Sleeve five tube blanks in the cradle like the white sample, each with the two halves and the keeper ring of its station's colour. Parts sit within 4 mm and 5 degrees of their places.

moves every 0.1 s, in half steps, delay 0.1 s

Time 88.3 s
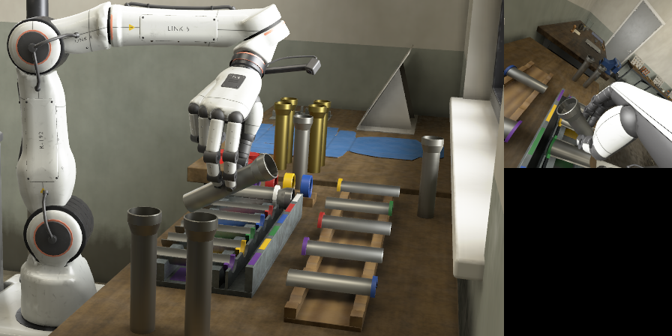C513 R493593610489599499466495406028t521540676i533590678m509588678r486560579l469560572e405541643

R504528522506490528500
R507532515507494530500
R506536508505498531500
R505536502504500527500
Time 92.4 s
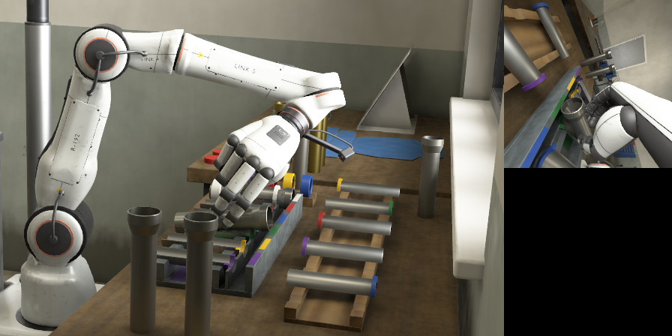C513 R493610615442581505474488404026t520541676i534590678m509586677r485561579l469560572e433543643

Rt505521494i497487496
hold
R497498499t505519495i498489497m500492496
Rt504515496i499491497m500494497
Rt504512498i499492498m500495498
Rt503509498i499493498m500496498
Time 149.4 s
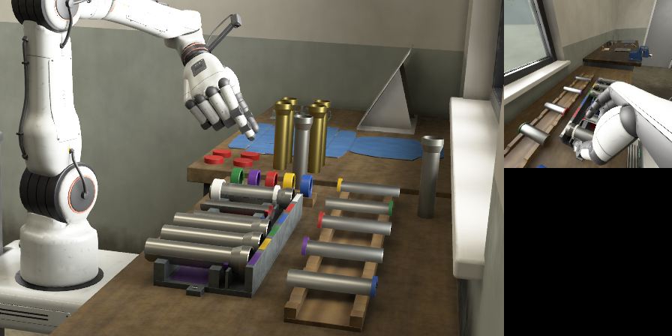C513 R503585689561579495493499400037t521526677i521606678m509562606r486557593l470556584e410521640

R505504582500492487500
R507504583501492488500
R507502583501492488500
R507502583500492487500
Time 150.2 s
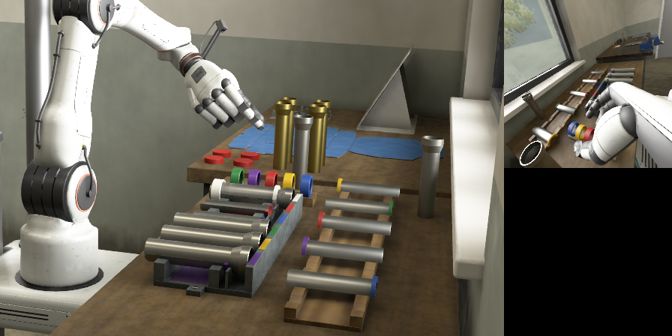C513 R509588726576565500501499400037t521526677i521606678m509562606r486557593l470556584e422525668

R527542569501492484500
R530552555502492479500
R531560530501494478500
R534562506502496479500
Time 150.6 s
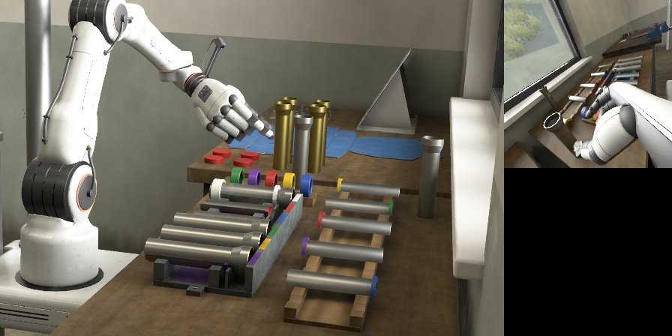C513 R516598739584554503504499400037t521526677i521606678m509562606r486557594l470556584e426531681

R540550497501498488500
R543530498
R534516497
R522512496
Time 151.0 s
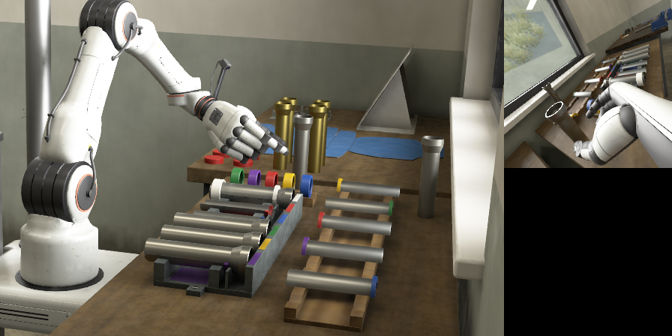C513 R524606739587549504505499400037t521526677i521606678m509562606r486557594l470556584e430534686

R512506497
hold
hold
hold
hold
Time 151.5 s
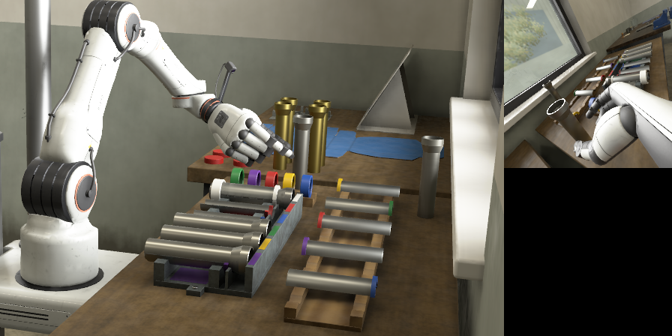C513 R526606739587549504505499400037t521526677i521606678m509562606r486557594l470556584e430534686

hold
R498498496
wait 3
R504500498
R508500498501500497500
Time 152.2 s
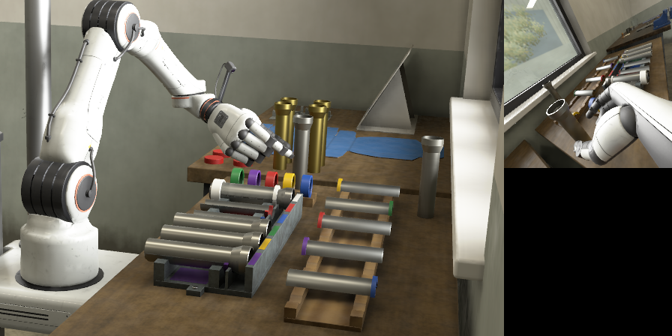C513 R526606739587549504505499400037t521526677i521606678m509562606r486557594l470556584e430534686

R513500500
R516500501
R517500499
R518500496
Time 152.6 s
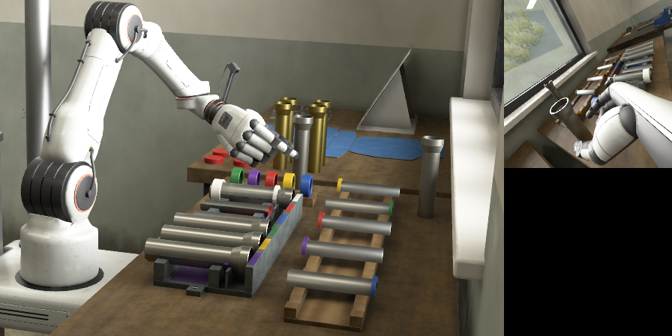C513 R530607739587548504505499400037t521526677i521606678m509562606r486557594l470556584e432535687

R515498500
R512498501
hold
hold
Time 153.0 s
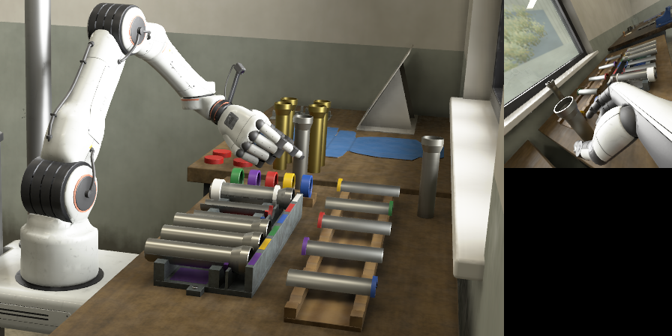C513 R532607739587548504505499400037t521526677i521606678m509562606r486557594l470556584e433536687

hold
R501500497t500508500i500494500
R505502496
Rt500507500i500494500
Rt500505500i500494500
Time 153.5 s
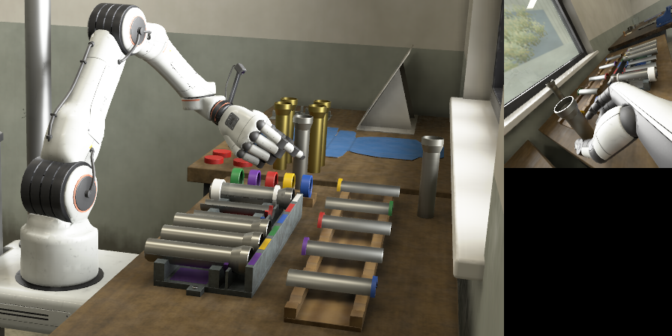C513 R533607739587548504505499400027t521533677i522601678m509562606r486557594l470556584e433536687

Rt500505500i500494500
Rt500505500i500494500
Rt500505500i500494500
Rt500500499i500494500
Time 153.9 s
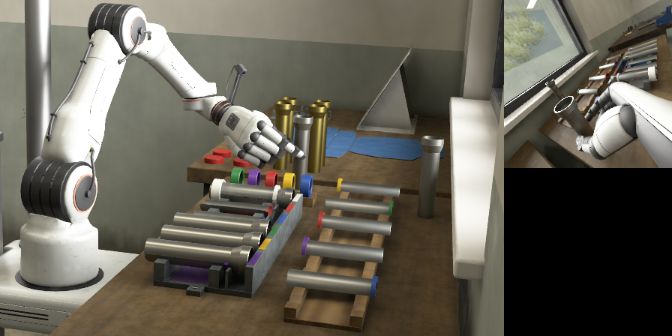C513 R533607739587548504505499400018t521539677i522594678m509562606r486557594l470556584e433536687

Rt500502499i500498499
Rt501511497i501491497m500500498r500501498l500500499
Rt501520495i502484495m500499495r500500496l501500496
Rt502524493i503479493r500500496
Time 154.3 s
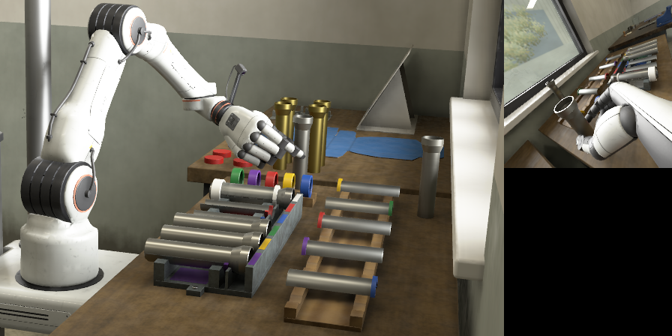C513 R533607739587548504505499400016t521540676i522592678m509562604r486557592l470556584e433536687

Rt502523494m500500495r500500496l501501496
Rm500500495r500500496l501501496
Ri503479494m500500495r500501496
Rm500500496r500501496l500501497
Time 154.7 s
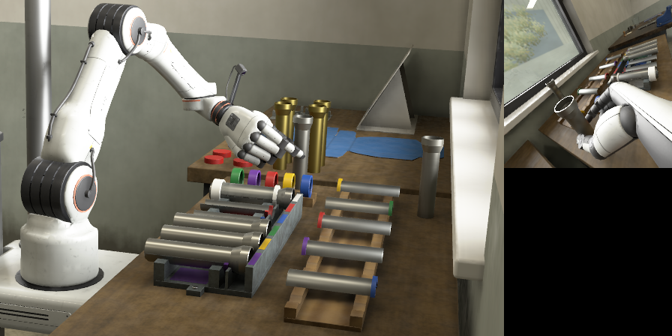C513 R533607739587548504505499400014t521541676i522591678m509561597r486557587l471557578e433536687

Rm500500496r499501496l500501497
Rm500500496r499501496l500501497
R499496498
R499488498m500501497r500502498l500501498
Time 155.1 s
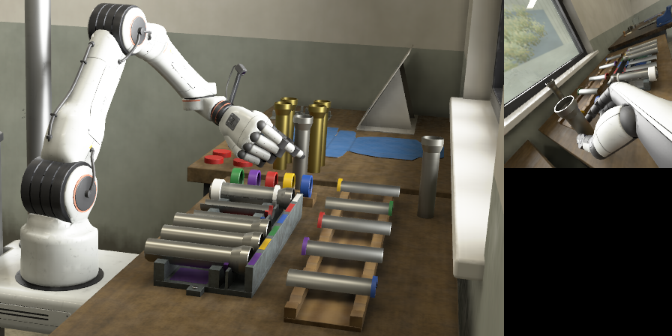C513 R533607739587548504505499400014t521541676i522592678m510561592r486558582l470558574e433536687

R499476498
R499460498m500502498r500502499l500501499
R497446499
R499434498r499502499
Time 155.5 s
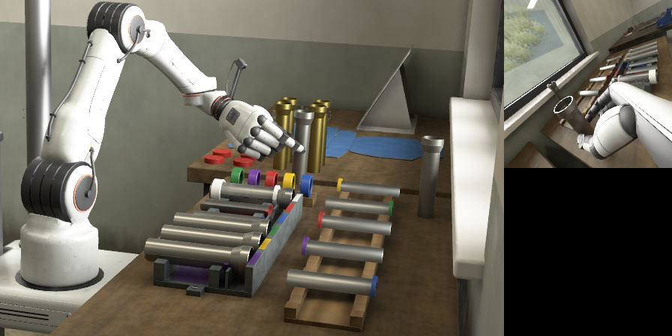C513 R533601739587549504505499400015t520541676i522592678m510563589r486560580l469559573e432534685

R497426495501502502500
R491432471501504511500
R485440448500504520500
R479458430501506526500
